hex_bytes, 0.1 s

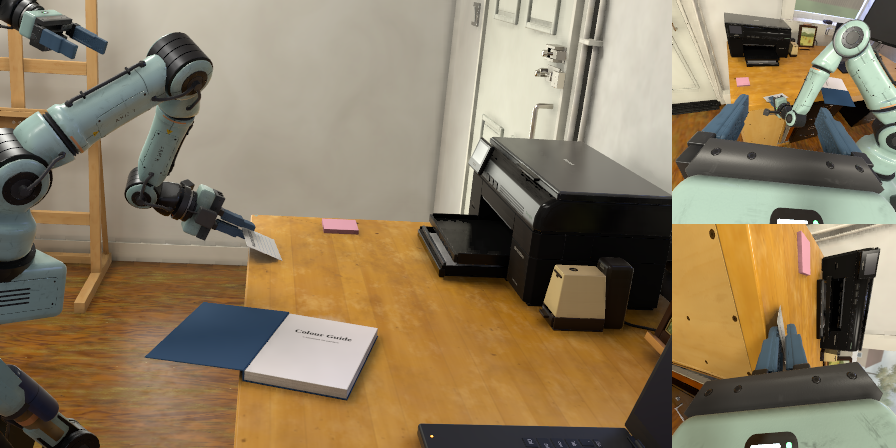R -146 533 1616, 88 41 24, 39 -91 11, 11. L -486 199 1689, 89 35 -28, -30 1 -95, 94. Camera 564, 2 30 95, 100 -7 0

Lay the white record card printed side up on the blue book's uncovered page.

800800800800800800FFF800800800800800800000
